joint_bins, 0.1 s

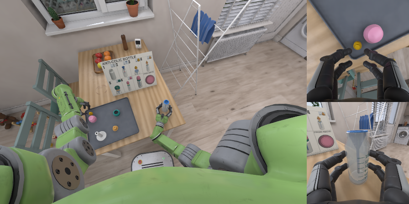R joints -38 -18 30 37 -82 -81 -114, 488 -162 813, 90 -43 -6, -43 -90 0, 50, tips 18 -33 146, 18 33 146, -18 32 146, -18 -33 146. L joints 30 28 20 37 32 -102 -16, 538 464 820, 0 0 -100, -95 30 0, 28, tips 18 22 147, 18 -22 147, -18 -22 147, -18 22 147. Torso joints 784. Base. Camera 98 -8 1614, 48 -7 -87, -14 -99 0

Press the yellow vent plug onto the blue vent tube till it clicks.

128 128 128 128 128 128 128 71 128 128 128 128 128 128 128 128 128 128 128 128 128 132 123 125 125 134 125 57 128 128 128 128 128 128 128 128 128 128 128 128 128 128 128 128
